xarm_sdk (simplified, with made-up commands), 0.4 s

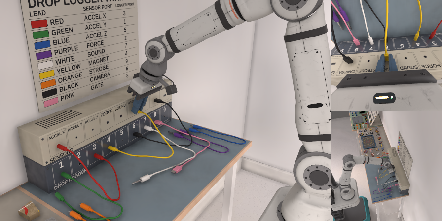R 606 44 951, 42 0 -91, 0 100 0, 11. Camera -14 752 1340, 54 -75 -39, -81 -58 0
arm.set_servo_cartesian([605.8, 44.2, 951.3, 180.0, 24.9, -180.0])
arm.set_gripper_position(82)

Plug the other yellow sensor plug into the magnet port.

arm.set_servo_cartesian([608.7, 43.8, 951.0, 180.0, 25.0, -180.0])
arm.set_gripper_position(165)
